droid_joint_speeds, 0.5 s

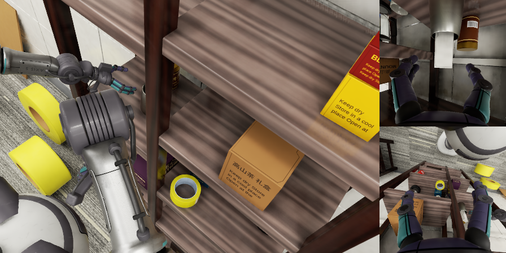R joints 166 25 73 87 -22 -111 -43, 172 -88 242, 0 0 -100, -31 95 0, 83, tips 0 -50 96, 8 49 97, -8 49 97. L joints 132 51 30 97 125 4 77, 479 221 10, 77 -41 -49, 48 87 3, 69, tips 0 41 96, 8 -40 97, -8 -40 97. Torso joints 495. Camera 67 -277 705, 49 31 -82, 65 -75 10

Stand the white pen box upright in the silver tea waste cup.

[0.00, 0.00, 0.00, 0.00, 0.00, 0.00, 0.00, 0.00, 0.000, 0.000, 0.000, 0.000, 0.000, 0.000, 0.000, 0.000, 0.000, 0.13, 0.05, -0.11, 0.10, -0.02, 0.00, 0.01, 0.16, 0.000, 0.000, 0.000, 0.000, 0.000, 0.000, 0.000, 0.000, 0.000, 0.000]
